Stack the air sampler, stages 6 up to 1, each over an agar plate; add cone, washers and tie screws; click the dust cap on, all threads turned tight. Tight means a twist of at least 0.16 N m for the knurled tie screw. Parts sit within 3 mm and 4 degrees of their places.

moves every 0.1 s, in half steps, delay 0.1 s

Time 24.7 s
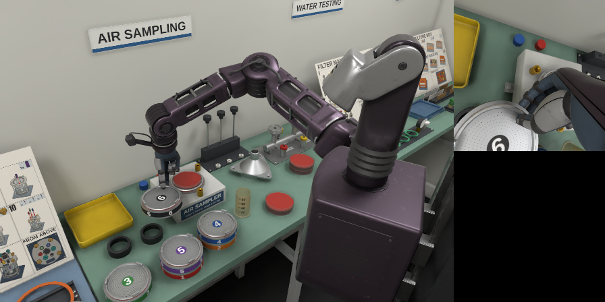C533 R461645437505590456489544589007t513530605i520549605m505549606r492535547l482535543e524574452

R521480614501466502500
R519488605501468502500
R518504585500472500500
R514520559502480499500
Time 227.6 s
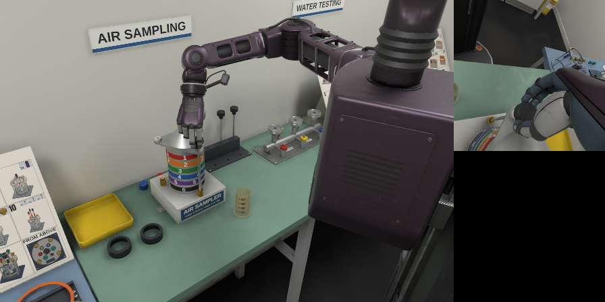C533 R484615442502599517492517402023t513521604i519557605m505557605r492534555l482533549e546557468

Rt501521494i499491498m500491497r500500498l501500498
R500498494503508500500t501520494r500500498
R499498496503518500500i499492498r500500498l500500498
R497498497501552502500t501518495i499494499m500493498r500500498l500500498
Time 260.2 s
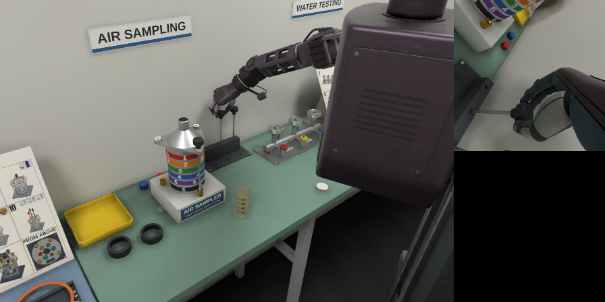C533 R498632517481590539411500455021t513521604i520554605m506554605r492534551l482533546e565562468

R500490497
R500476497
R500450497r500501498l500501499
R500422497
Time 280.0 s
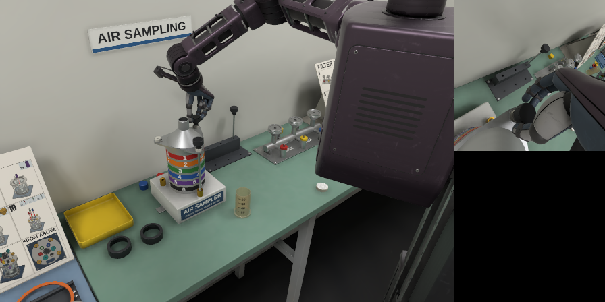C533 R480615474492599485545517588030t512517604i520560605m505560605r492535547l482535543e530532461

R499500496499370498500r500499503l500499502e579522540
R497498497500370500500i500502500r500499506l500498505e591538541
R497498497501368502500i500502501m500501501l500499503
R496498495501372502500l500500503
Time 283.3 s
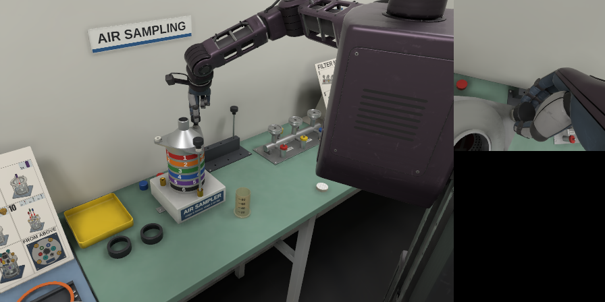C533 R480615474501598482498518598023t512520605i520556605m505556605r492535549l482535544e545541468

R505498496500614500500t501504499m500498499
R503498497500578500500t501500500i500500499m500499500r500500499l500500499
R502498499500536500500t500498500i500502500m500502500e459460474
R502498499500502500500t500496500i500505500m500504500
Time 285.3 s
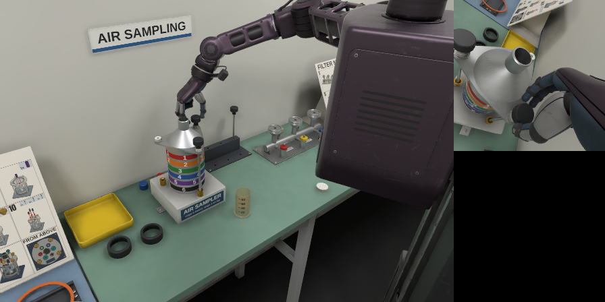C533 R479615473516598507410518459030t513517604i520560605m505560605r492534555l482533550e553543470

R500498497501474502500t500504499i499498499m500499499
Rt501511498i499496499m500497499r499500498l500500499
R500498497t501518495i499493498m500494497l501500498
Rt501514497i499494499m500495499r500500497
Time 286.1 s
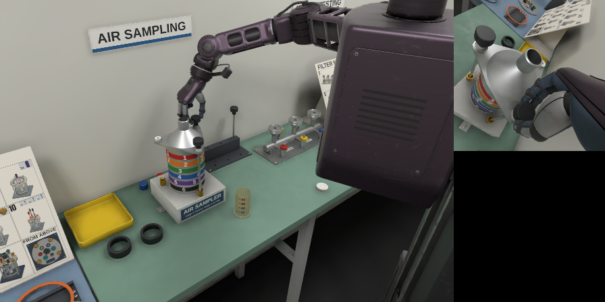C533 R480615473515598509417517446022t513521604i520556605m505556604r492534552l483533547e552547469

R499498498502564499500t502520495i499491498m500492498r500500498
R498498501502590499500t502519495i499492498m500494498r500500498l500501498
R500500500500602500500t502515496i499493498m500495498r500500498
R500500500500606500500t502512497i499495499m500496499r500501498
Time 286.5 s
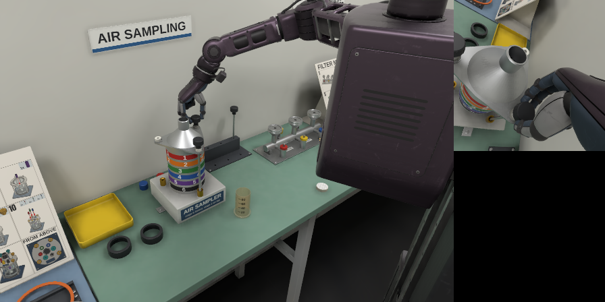C533 R480615474518598503403518487021t512521604i520556605m505555605r492533549l482533544e555545470

R500500500500610500500t502509498i499497499m500497499l500501499
R501500502501616502500t502507498m500498499
R501500502501624502500t502505499i499498500m500499500r499501500
R501500502501628502500t502506499l500500501e457506490
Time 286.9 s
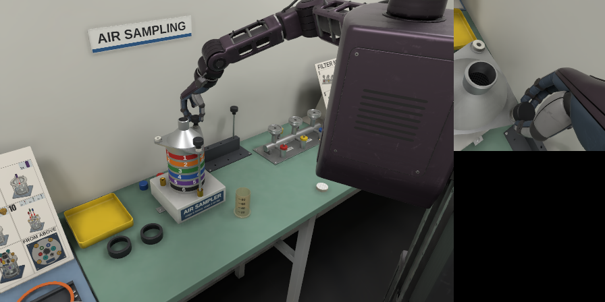C533 R480615474515598490420518557023t512521604i520556605m505556605r492534548l482534543e556543471

R503500500500632500500t502510498i499495499m500496499e439496484
R504500499500632500500t503512497r500501500e419474477
R503500497500634497500t503511498r500501499l500501499
R506500498500634497500t503510498i500496499m500497499
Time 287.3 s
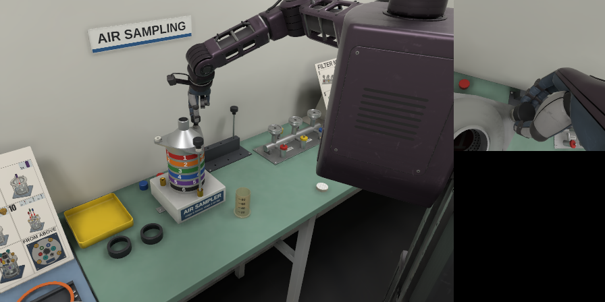C533 R480615474501598482493518598022t512521604i520556605m505556605r491535548l482534544e546542468

R505500496502622499500t502506499i500498499m500498499l500500499
R503498497502588499500t500501500i500499500m500499500r500500501l500499501
R502498499500546500500t500499500i500502500m500502500
R502498499499508498500t500497500i500504500m500504500
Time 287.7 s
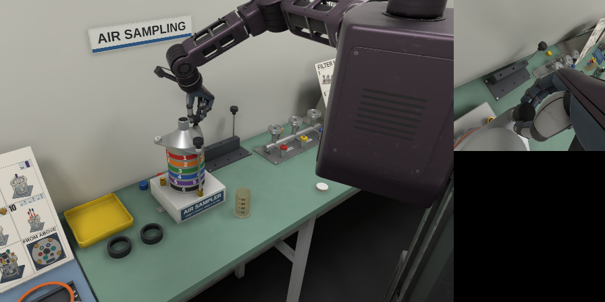C533 R480615474490599487558517580024t511520605i520556605m505557605r491536548l481535544e532537462

R500498497499474498500t501496500i499505500m500504500e492462491
R499498498500428500500
R497496497500392500500t501499500i500502500m500502500r500499501l501500501
R499498496499374498500r500498503e572508538
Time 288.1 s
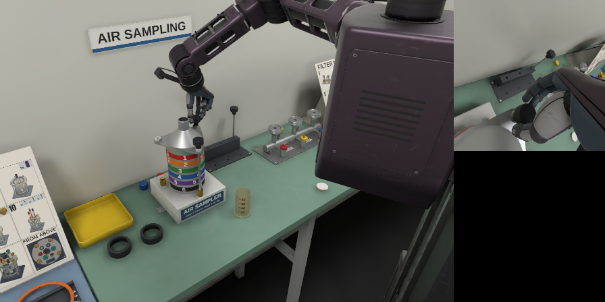C533 R480615474494599484533517593032t512516605i519561605m505561605r491536549l481534544e531532461

R497500497499370498500r500499502l500500501e586536542
R497500500500370500500r500500502l501498503
R496500498501370502500r500500502
R498498494498372501500m500501500l501499503
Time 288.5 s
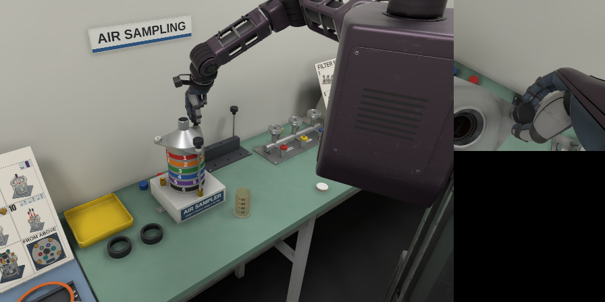C533 R480615474510598485450518585033t512516605i520562605m505562605r491534551l482533547e545535468

R498498491498380501500r500500502
R498498494498392501500r500500502
R499498496501402502500l500500501
R500498497501406502500r500500502l500500501
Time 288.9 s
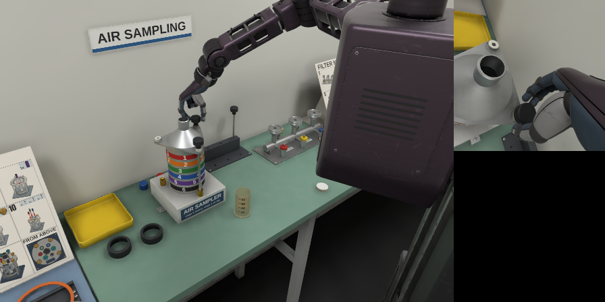C533 R479615473518598496405518524033t513516605i520562605m505562605r492534554l482533549e553536470

R499498496500404500500
R500500494500400500500t500502500i500499500e495566497
R502500493500414500500t500506500i500495500m500496500
R505500496500442500500
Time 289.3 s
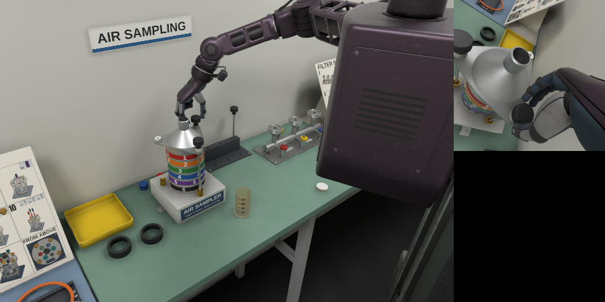C533 R479615473517598507409518462032t513517605i520561605m505562605r492534556l482533550e553543470

R502496496500470500500t500499500i500496500m500496500
R500498497500488500500t500502499i500499500m500501500
R500498497t501511497i499497499m500498499r500500499l500500499
Rt501518495i499493498m500494498r500500497l500500498
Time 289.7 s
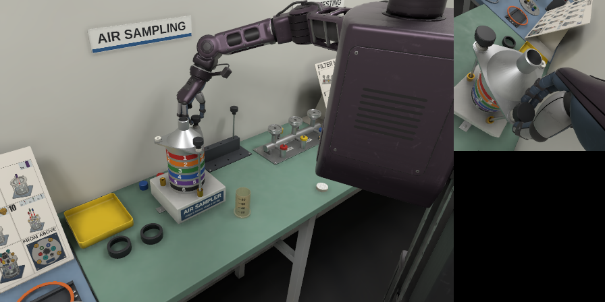C533 R479615473515598510418518445026t513519604i520557605m505559605r492534556l482533550e552547469

Rt501515496m500495498l501500498
R499498496501502502500t501515496i499492498m500495499l501501498
R499498496500510500500t502515496r500500498l501501498
R497498497500526500500t502518495i499491497m500495498r500500498
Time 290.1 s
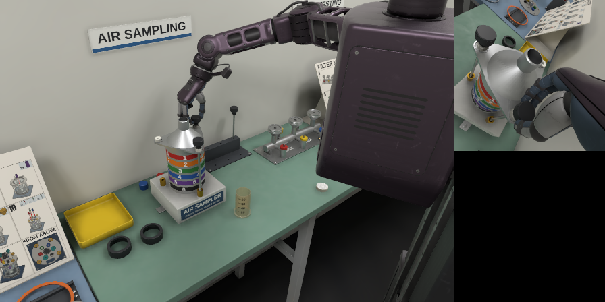C533 R480615473515598510418517446022t512522604i520557605m505556604r492534553l483533547e552547469

R499498498502558499500t503520494i499490497m500494498r500500498l500500498
R499498498503586500500r500500498l500500498
R498498501501602502500r500500498
R500498500498604501500r500500498l500500498
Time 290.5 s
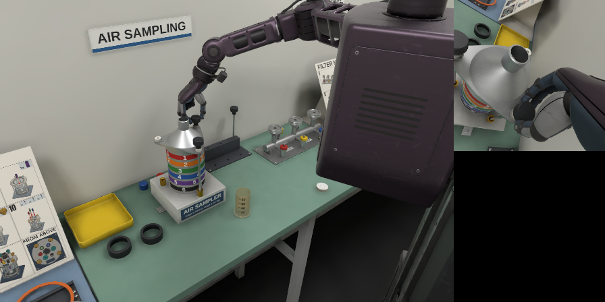C533 R480615474518598504403518484021t512522604i520556605m505556604r492534550l482533545e555545470

R500498500498608501500t503518495i498491498r500501498l500501499
R500500500500616500500
R500500500502622499500t504515496i499493498m499496499r500501499l500501499
R501498502502630499500t504513496i499494498m500497499r500501499e460508490
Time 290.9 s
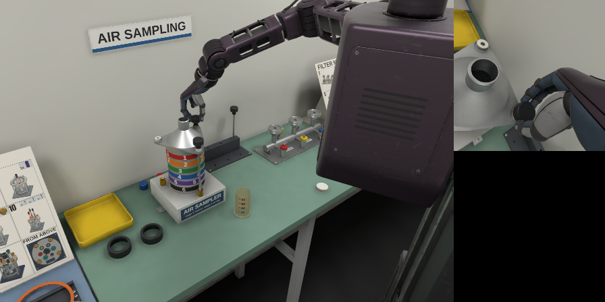C533 R480615474515598490417518553021t511522604i520556605m505556604r492535548l482534544e556543471

R501498502501634502500t504512497m500498499l500501499e446502486
R502500499501634502500t503511497e424478479
R503500497502632499500t503514497m500497499e411456471
R504498499500632497500t504516496i499492498m500495499
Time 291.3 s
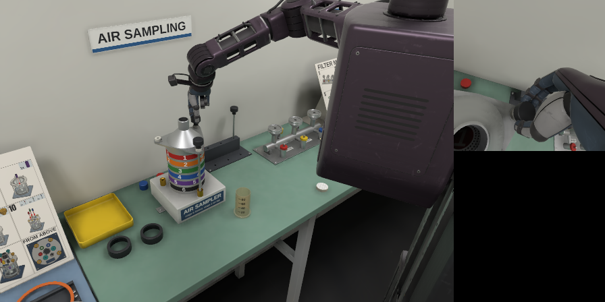C533 R480615474501598482489518598022t512521604i520556605m505557604r492536547l482535543e546542468

R504498499500628497500t503514497i499493499m500496499
R504498499502596499500t501505499i500498499m500499499
R502498499502554499500t500499500i500501500m500501500
R502498499500514500500t501497500i500504500m500503500
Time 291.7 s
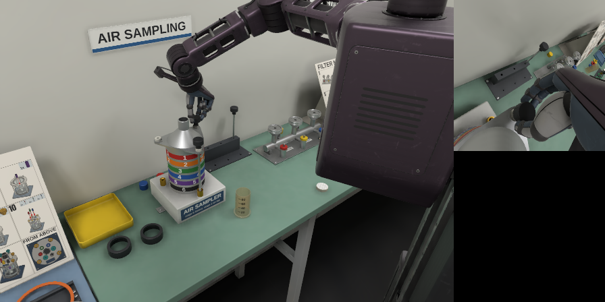C533 R480615474490599487557517581023t510521604i520557605m505557604r492536547l482535543e532537462

R502498499499484498500t501497500m500503500e489466491
R500498500499438498500
R497498500499398498500m500501500
R497500497499374498500e571502537
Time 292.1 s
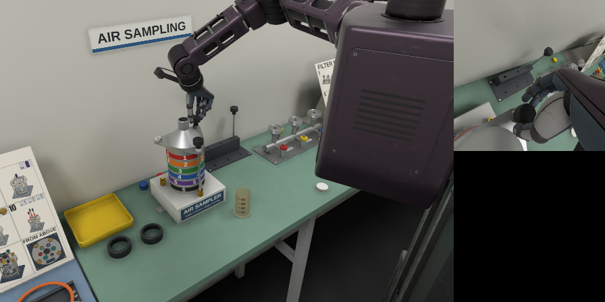C533 R480615474494599484538517591030t511517604i520560605m505560604r492536547l482535543e531532461

R499498496500368500500t501499500r500499502l500499501e586528542
R497498497500368500500i500501500m500501500r500499503e588536538
R497498497500372500500m500501501l500498504
R496498495500374500500i500501500m500502501l500499503
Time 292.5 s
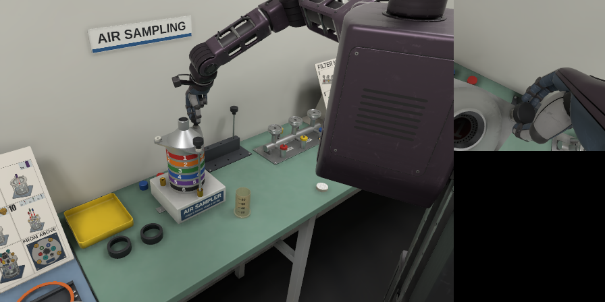C533 R480615474509598485454518587031t512517604i520561605m505560604r492535549l482534544e545535468

R496498493498378501500i500501500r500498503e536496508
R498498494498388501500r500498503l501499503
R499498496500400503500
R500498497501404502500r500500502
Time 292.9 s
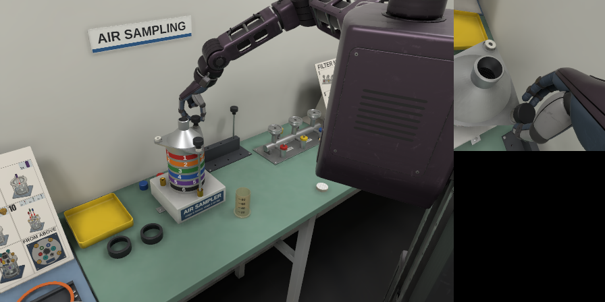C533 R479615473518598495406518528032t512517604i520562605m505562605r492533553l482533548e553536470

R502500496500402500500l500500501
R500498494500400500500l500500501e503566497
R501500492500410500500t501505500i500496500m500495500r500501502l500500501
R505500496500438500500
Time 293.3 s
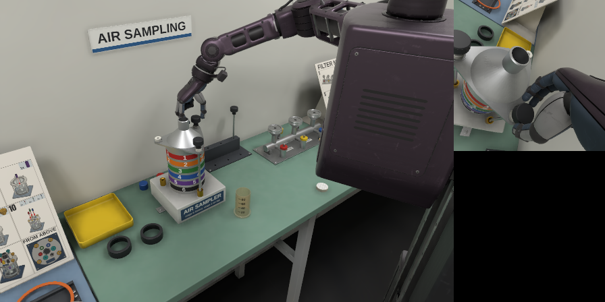C533 R479615473517598507408518465032t512517604i520562605m505562605r492533554l482532549e554542470

R502498496500464500500i500496500m500495500
Rt500502500i499500500m500500499
Rt500508498i499498499m500498499r500500498l500501499
Rt501516496i499494499m500494498l500500498
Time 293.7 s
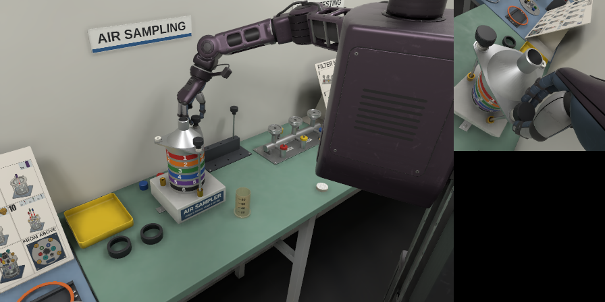C533 R480615473515598510418518445025t513520605i520558605m505558605r492534556l482532550e552547469

Rt501520494i499492498m500492497r500500497l501500498
Rl501500498
R497498497500508500500t501520494i499490498m500491497r500500498l501501498
R497498497500522500500r500500498l500500498
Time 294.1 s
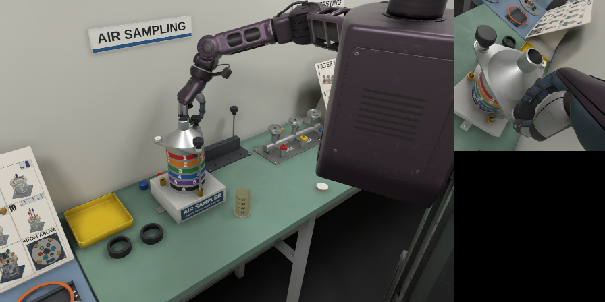C533 R480615473515598510418518445022t514522604i519557605m505556604r492534553l483533547e552547469

R499498498501552502500i499491498r500500498l500500498
R498500501503582500500t501518495i499493498m499493498r500500498l500500498
R498500501500600500500t501515496i499495499m499495499r500500498
R498498501500604500500t501512497i500496499m499496499r499500498l500501498
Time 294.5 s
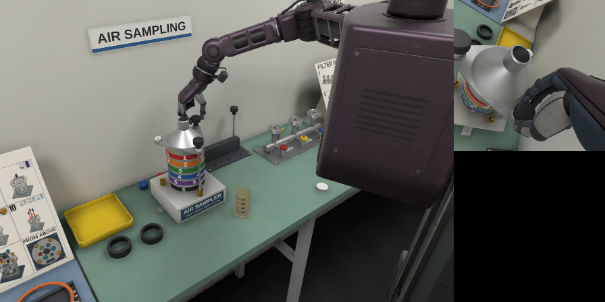C533 R480615473518598504404518481021t513521604i520556605m505556604r492534550l482533545e555545470

R498500501500606500500t501510498i500497499r499501498
R500500503500612500500t502509498i500497499m500497499
R501500502501620502500t502507498i499498499m500498499l500501500
R501500502501628502500r500501499
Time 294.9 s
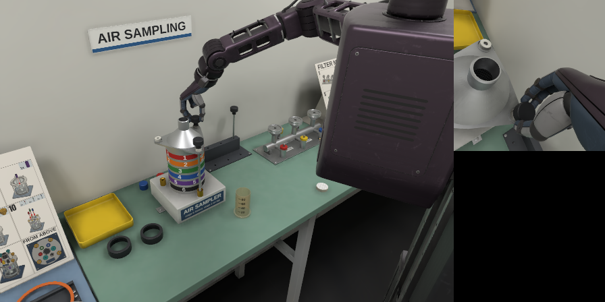C533 R480615474516598491416518550022t512521604i520556605m505556605r491534548l482534543e556543471

R501498502501632502500t502509498i499497499m500497499e453504488
R503500500500632500500t502514497i499495499m500495499e431480481
R503500497500632500500t503521494i499492498m500492497r500501500e413456472
R503498497502634499500
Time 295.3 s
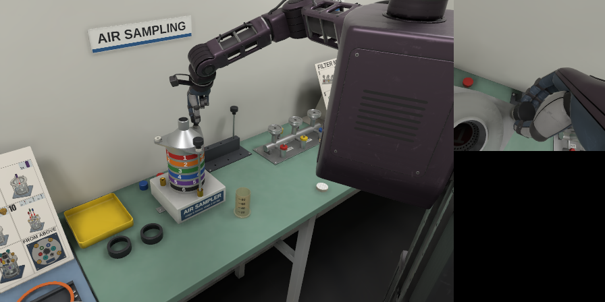C533 R480615474503598482484518597022t513521604i520556605m505556605r491535548l482535543e547543469

R504498499502630499500t503517495
R504498499500602500500t501507498i500497499m500497499
R503498500500564500500t500499500i500501500m500501500r500499500
R502498499500520500500t500497500i500504500m500503500
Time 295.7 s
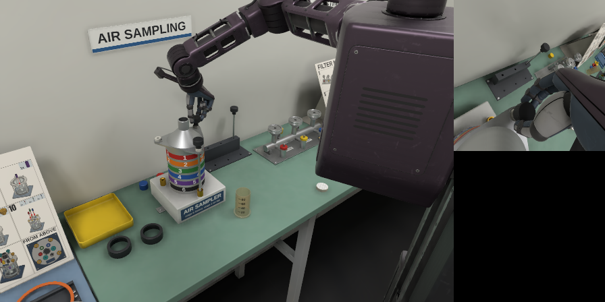C533 R480615474490599486556517581022t512521604i520556605m505556604r492536548l482535543e533538463

R502498499499490498500t501497500i500505500m500504500
R499498498499446498500i500503500
R496498498500404500500t501499500e521454509
R497498497500378500500m500501500e549472524
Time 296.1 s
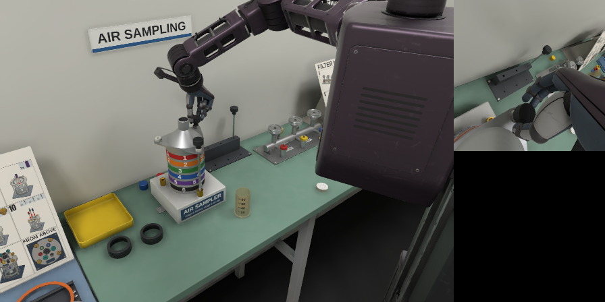C533 R480615474493599484541517590030t512517604i520560605m505560605r492535548l482535543e532536462

R499498496499370498500e575512535
R497498497499370498500t500499500m500501500r500500502l500500501
R497498500498370501500i500501501r500499503l500500503
R496498495498374501500m500501501l500499503
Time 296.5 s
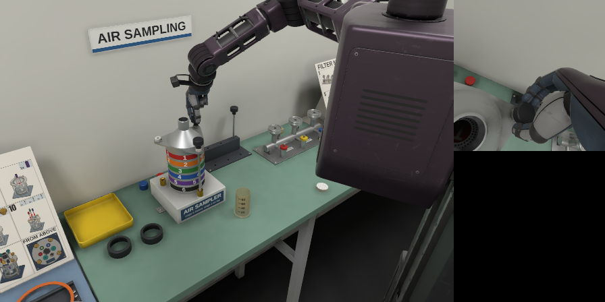C533 R480615474509598484457518589031t512517604i520560605m505561605r492535549l482535544e544535467

R496498493498378501500r500499505l501498504
R499498493498386501500i500501500m500501500
R499498496500396503500l500499502
R499498496501404502500r500500502l500500502
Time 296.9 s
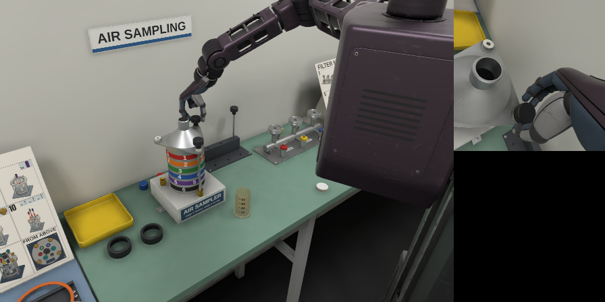C533 R480615473518598494407519530032t512516604i520562606m505562605r492533554l482533548e553536470

R499500496501404502500
R500500494500400500500e506564498
R503500495500406500500t500505500i500495500m500496500
R505500496500430500500
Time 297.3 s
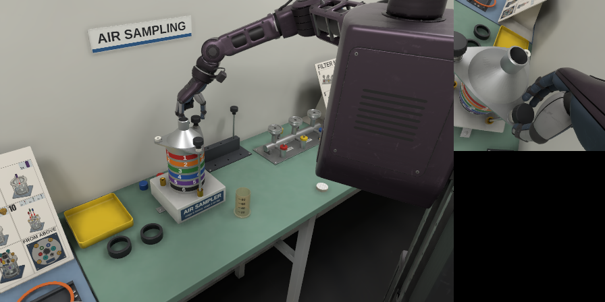C533 R479615473517598506407518468033t512516604i520562605m505562605r492533555l482533550e554542470

R500496494501458502500t500505500i500495500m500496500
Rt500502500i500499500m501500500
R500498497t501509498i499497499m500498499r500501499l500500499
R500498497500500500500t501517495i499493498m500494498r500500497l500500498
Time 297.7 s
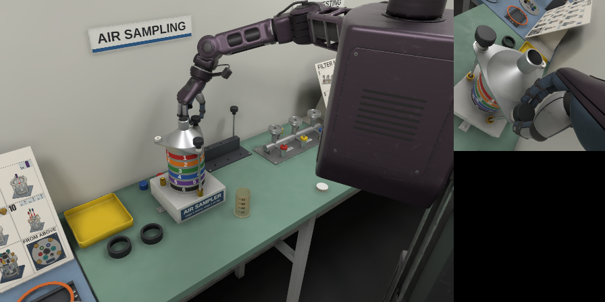C533 R480615473514598510418518445025t513519605i520557605m505558605r492533555l482533550e552547469

Rt502520493i499491497m500492497
Rt501519494m500494498r500500498l501500498
R497498497500506500500t501520494i499489497m500492498r500500498l501501498
R497498497500518500500r500500498
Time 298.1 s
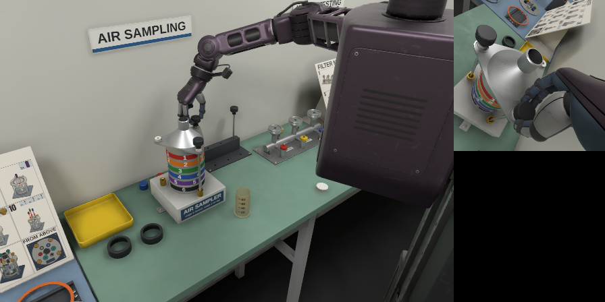C533 R480615473514598510418517445021t513522604i520556605m505556604r492534553l482533548e552547469

R499498498502544499500t501519494i499491498m500494498r500500498l500500498
R498498501502576499500t502517495i499493498m500495498r500500498l500500498
R498498501502598499500t502513497i499495499m500496499r500500498
R498498501501604502500t502511498i499496499m499498499r500500498l500500498
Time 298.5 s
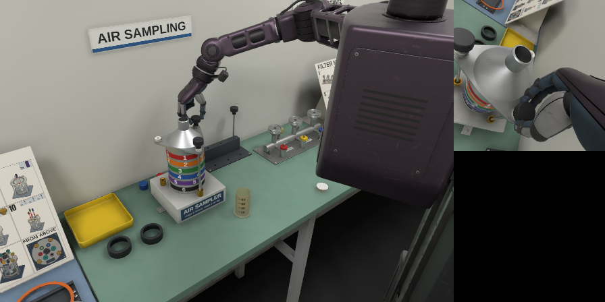C533 R480615473518598504404518478021t512521604i521555605m506556604r492534550l482534545e555545470

R498500501501606502500t502509498r500501498
R501500502498612501500t502508498i499497499m500498499l500501499
R501500502500620500500m500499500
R501500502501626502500i499496499m500498500r499501500
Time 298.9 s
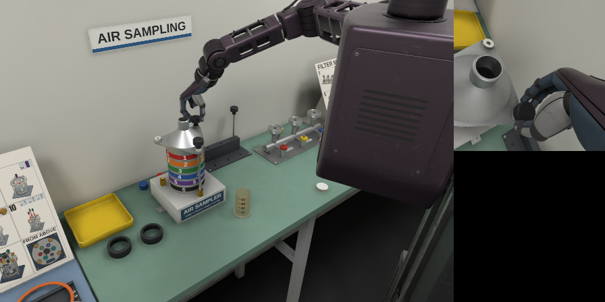C533 R480615474516598491414518547022t512521604i520556605m505557604r492534548l482534543e556542471

R501498502501628502500t502512497i499494499m500496499e450506488
R503500500500632500500t503516496i498493498m500494498r500501499e437490483
R504500499500634500500r500501499e414464474
R503500497502634499500i499492498l500500499
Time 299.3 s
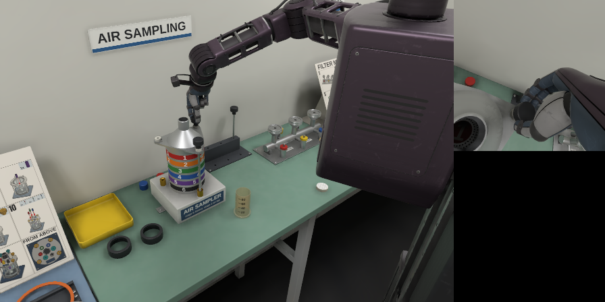C533 R480615474504598482480518596021t512521604i520556605m505556604r492535548l482535543e548543469

R504498499502634499500t503514497i499493499m500495499
R504498499500608500500t501507499i500497500m500498500
R503498497500570500500t501500500i500501500m500501500l500500501
Rt500498500i500503500m500502500
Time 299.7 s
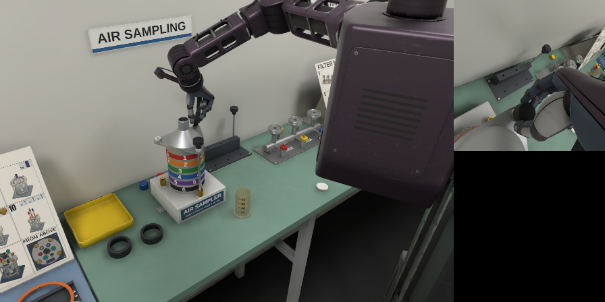C533 R480615474490599486554517582022t511520605i520556605m505556605r491536547l482535543e533538463

R502498499499498498500t501496500i500505500m500504500
R500498500500456500500
R497498500500412500500e519450507
R497500497500380500500r500499501e541466520
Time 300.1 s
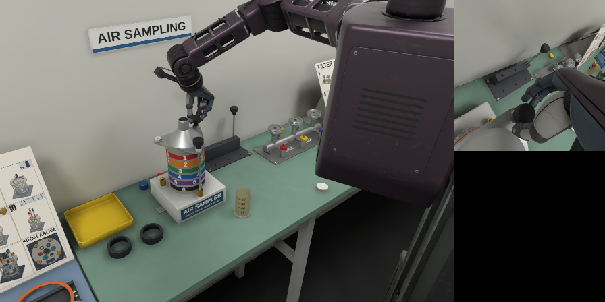C533 R480615474492599485545517588030t512517605i520560605m505560605r491536547l481535544e532537462

R496498495499368498500m500501500r500499504l500500502e571504534
R498498494499368498500i500501500r500499503l501498504e591538541
R497498500500370500500m500501500
R497498497500372500500r500498503l500500502
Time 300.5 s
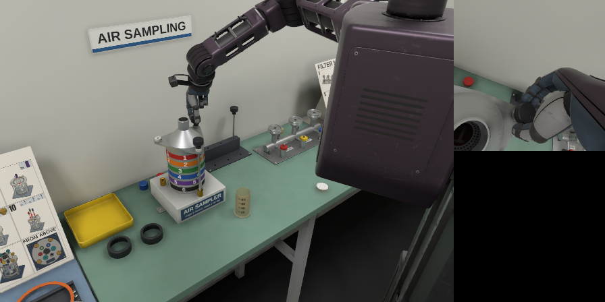C533 R480615474508598484462518591032t512516605i520561606m505561605r492535550l482533546e543535467

R498498494498376501500r500498503l500500502e544496512
R498498494498382501500
R499498496500394503500r500500502
R499498496500402503500l500500501
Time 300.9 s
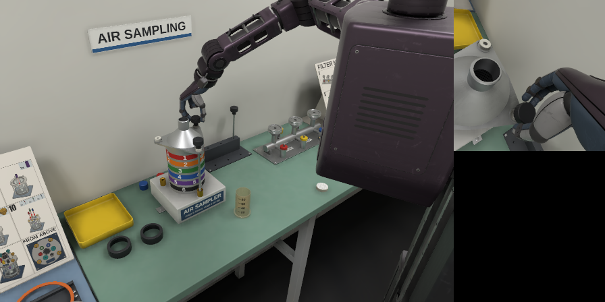C533 R480615473518598494408519534032t512516605i520562606m505561605r492533553l482533549e552535470

R499498496500404500500
R500498494500402500500r500501501e504564499
R502498493500402500500t500506500i500494500m500496501r500501501l501500501
R505500496500424500500
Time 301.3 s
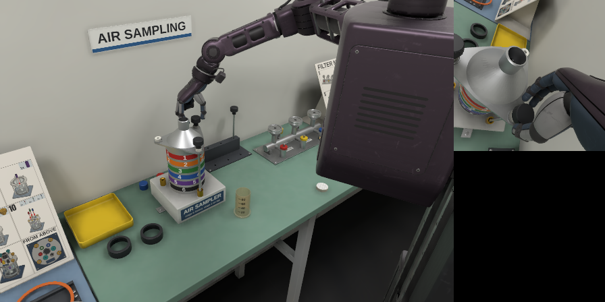C533 R479615473517598505406518471032t512516605i520562606m505561605r492533555l482533549e553541470

R502498496501452502500m500495500
R500500494500478500500t501505499i499498499m500498499
Rt501513496i499495498m500496497r500500498l500500498
Rt501517495i499493498m500495497
